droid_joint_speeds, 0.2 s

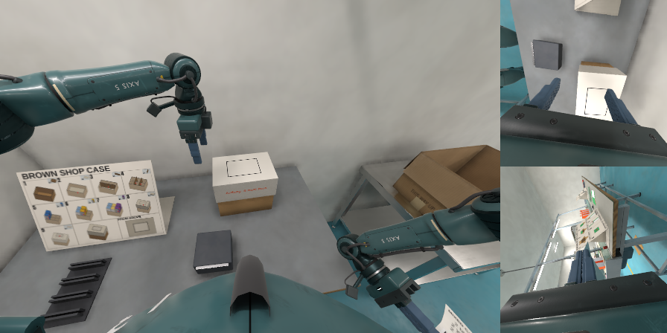R joints 72 46 -138 97 -70 112 -63, 131 -385 152, -90 -44 0, 0 1 -100, 0. L joints 103 31 -96 84 -80 93 -36, 515 148 353, 0 1 -100, 100 3 0, 82. Torso joints 473. Base. Head 0 42. Camera 113 1 647, 74 0 -67, 0 -100 0

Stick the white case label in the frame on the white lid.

[0.00, 0.00, 0.00, 0.01, 0.01, 0.00, 0.02, 1.00, 0.00, 0.02, 0.00, 0.02, 0.00, 0.00, 0.00, 0.26, 0.000, 0.000, 0.000, 0.00, 0.00, 0.00]
